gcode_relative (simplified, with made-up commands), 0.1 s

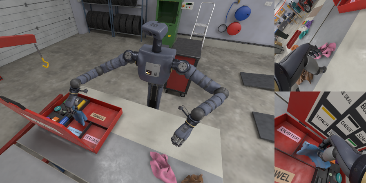R 600 -458 191, -1 0 -100, 100 0 -1, 1, tips 14 42 123, 21 57 125, 4 58 125, -12 53 122, -28 54 109. L 519 315 183, 1 0 -100, -87 50 -1, 50, tips 15 -15 125, 21 -79 126, 4 -79 126, -13 -80 122, -28 -82 110. Base. Camera 1011 228 982, -69 -28 -67, -38 92 1

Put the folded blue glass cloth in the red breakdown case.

T1 G91 G1 X0.0 Y-1.4 Z-7.6 A0.0 B0.0 C0.0 S0.0
T2 G91 G1 X0.0 Y0.0 Z0.0 A0.0 B0.0 C0.0 S50.0
